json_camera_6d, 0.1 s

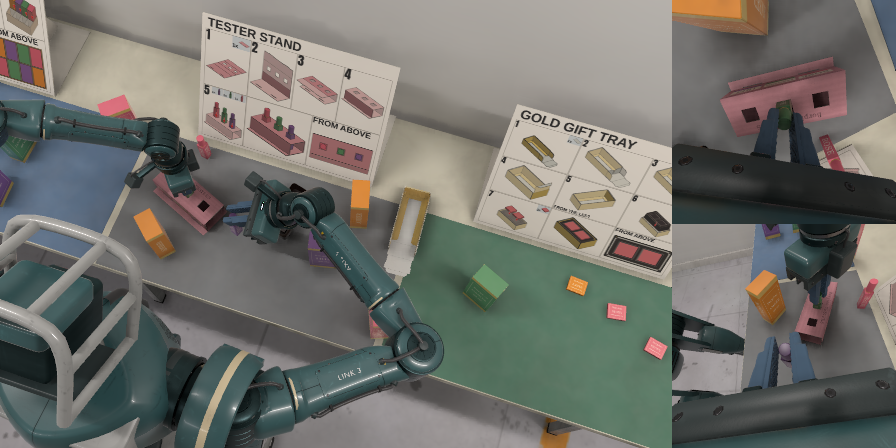R -200 -17 1352, -77 6 64, 22 -91 34, 15. L -322 -82 1485, 0 35 94, -37 -87 33, 14. Base. Camera 1445, 0 -35 -94
{"right": {"position": [-0.200, -0.017, 1.352], "rotation": [-0.603, -0.402, -0.689, 0.219, -0.914, 0.342], "gripper": 0.015}, "left": {"position": [-0.322, -0.082, 1.485], "rotation": [-0.927, 0.350, -0.133, -0.374, -0.867, 0.329], "gripper": 0.014}, "base": [0.000, 0.000, 0.000]}

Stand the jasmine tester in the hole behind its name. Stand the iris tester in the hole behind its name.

{"right": {"position": [-0.200, -0.017, 1.352], "rotation": [-0.603, -0.403, -0.689, 0.219, -0.914, 0.342], "gripper": 0.012}, "left": {"position": [-0.322, -0.082, 1.486], "rotation": [-0.927, 0.351, -0.130, -0.374, -0.870, 0.321], "gripper": 0.030}, "base": [0.000, 0.000, 0.000]}
